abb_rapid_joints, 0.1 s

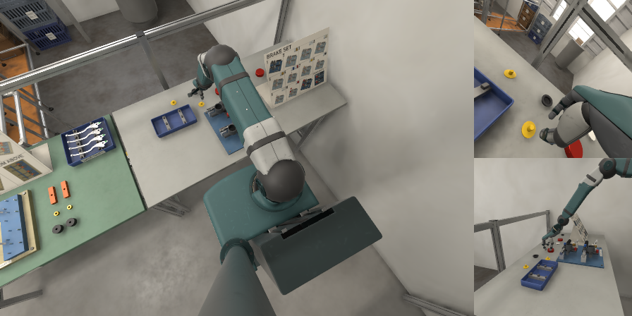R joints -1 73 72 -1 0, 742 27 78, -1 0 -100, 100 1 -1, 12, tips 15 27 125, 15 65 125, 6 43 74. Torso joints 857. Base. Head -25 68. Camera -8 149 934, 34 -16 -93, -42 -91 0
MoveAbsJ [-0.9,72.8,71.9,-1.1,0.2], vmax, fine, tool0;
g_MoveTo 12.2;
Set_thumb [14.9,27.1,124.6];
Set_index [15.2,65.4,125.5];
Set_middle [6.3,43.2,73.9];
Set_torso [857.4];
Set_base [0.0,0.0,0.0];
Set_head [-25.1,68.1];

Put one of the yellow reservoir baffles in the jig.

MoveAbsJ [-0.9,73.8,71.4,-1.9,0.3], vmax, fine, tool0;
g_MoveTo 12.9;
Set_thumb [14.6,26.8,124.6];
Set_index [14.9,65.8,125.5];
Set_middle [6.2,43.1,74.0];
Set_base [-0.1,0.0,0.0];
